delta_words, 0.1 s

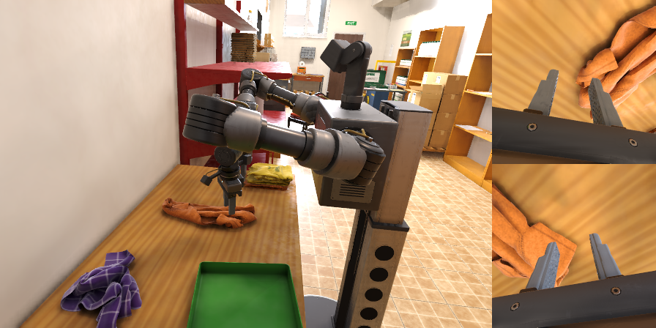R -6 504 1125, -1 100 -7, 57 6 82, 40. L -35 495 877, 2 99 12, -38 -11 92, 40. Base. Camera 1414, 2 36 93, 100 -4 0

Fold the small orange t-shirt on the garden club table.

R right 11 down 6 near 10 ccw 9 tipleft 1 L right 9 down 6 away 15 tipaway 1 cw 10 tipleft 1
